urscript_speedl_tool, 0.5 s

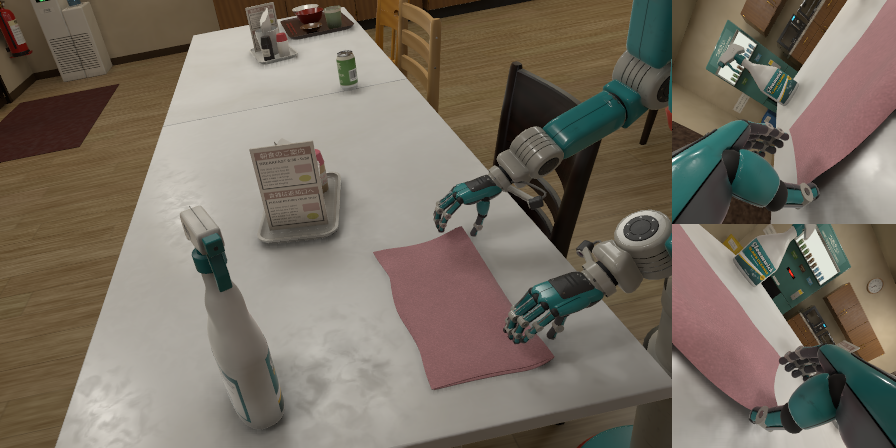R 118 496 751, -40 91 -7, -90 -41 -15, 47, tips 10 3 82, 14 59 83, 3 59 82, -8 59 80, -19 61 72. L 162 497 510, -40 91 -7, 90 41 15, 48, tips 10 -2 82, 14 -60 83, 3 -59 83, -9 -60 80, -18 -60 71. Camera 531, -8 52 85, 99 15 0

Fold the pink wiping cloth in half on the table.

speedl(in_tool([0.000, 0.101, -0.161, 0.46, 0.02, -0.01]), a=5) # right
rq_move(64) # right
set_thumb([0.000, 0.000, 0.000]) # right
set_index([0.000, 0.000, 0.000]) # right
set_middle([0.000, 0.000, 0.000]) # right
set_ring([0.000, 0.000, 0.000]) # right
set_little([0.000, 0.000, 0.000]) # right
speedl(in_tool([-0.002, -0.101, -0.161, -0.44, 0.01, -0.01]), a=5) # left
rq_move(61) # left
set_thumb([0.000, 0.000, 0.000]) # left
set_index([-0.001, 0.003, 0.001]) # left
set_middle([0.000, 0.000, 0.000]) # left
set_ring([0.000, 0.000, 0.000]) # left
set_little([0.000, 0.000, 0.000]) # left
